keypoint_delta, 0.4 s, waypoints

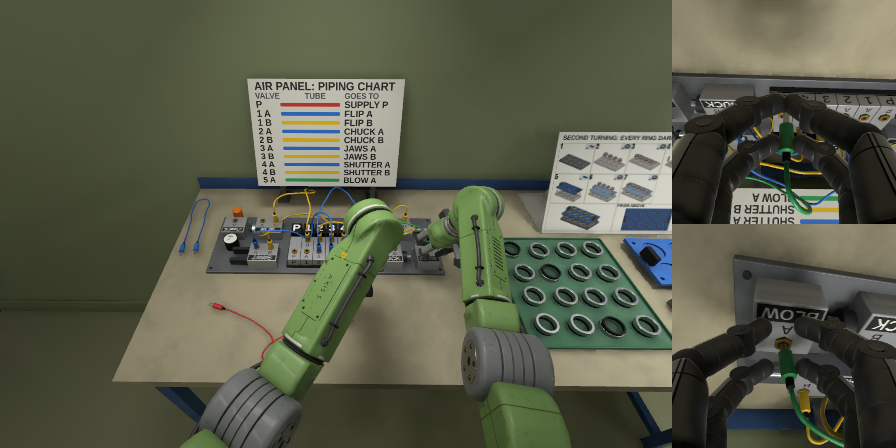R 254 675 565, -11 93 35, -98 -4 -19, 15, tips 18 -16 147, 18 16 147, -18 17 147, -18 -16 147. L 56 602 460, -1 90 43, -100 -1 0, 0, tips 18 6 146, 18 -7 146, -18 -9 147, -18 15 147. Base. Head 0 46. Camera 749, 0 72 70, 100 0 0

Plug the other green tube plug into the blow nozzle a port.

R490476519517509466517512467t500500500i500500500m500499500r500500500 L500500500496500500505500500t500497499i500505498m500507498r500490496 B500500500
